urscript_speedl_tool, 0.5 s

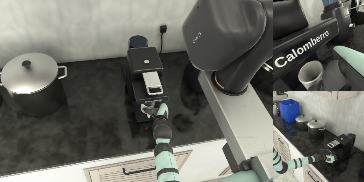R 132 950 635, -53 59 61, 75 -1 66, 56, tips 15 12 124, 24 85 126, 5 82 125, -12 43 56, -28 41 51. Camera 1026, 5 80 60, 100 -7 0

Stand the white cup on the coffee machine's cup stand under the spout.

speedl(in_tool([-0.003, 0.000, 0.004, 0.00, 0.00, 0.00]), a=5)
rq_move(105)
set_thumb([-0.008, -0.070, 0.016])
set_index([0.004, 0.042, 0.005])
set_middle([0.000, 0.032, 0.007])
set_ring([0.000, 0.000, 0.000])
set_little([0.000, 0.000, 0.000])
